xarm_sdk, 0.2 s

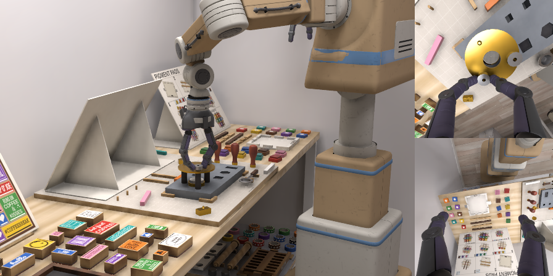R 286 -194 401, 0 0 -100, 0 100 0, 126, tips 0 -74 146, 0 74 147. L 264 447 105, 0 0 -100, -38 -92 0, 19, tips 0 18 146, 0 -17 146. Base. Camera -598 1701 540, 54 -81 -23, -83 -56 1
right.set_servo_cartesian([286.5, -194.4, 401.2, -180.0, -0.1, 179.9])
right.set_gripper_position(850)
right.move_thumb(0.0, -74.4, 146.1)
right.move_index(0.0, 73.7, 146.7)
left.set_servo_cartesian([264.4, 447.2, 104.7, 179.9, 0.1, -22.6])
left.set_gripper_position(126)
left.move_thumb(0.0, 17.9, 145.7)
left.move_index(0.0, -17.3, 146.2)
base.move(0.0, 0.0, 0.0)

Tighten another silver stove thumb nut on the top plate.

right.set_servo_cartesian([286.7, -194.4, 401.1, -180.0, -0.1, 179.9])
left.set_servo_cartesian([264.4, 447.3, 104.8, 179.8, 0.1, -20.6])
left.set_gripper_position(37)
left.move_thumb(0.0, 18.9, 145.7)
left.move_index(0.0, -18.3, 146.2)
base.move(0.0, -0.2, 0.0)
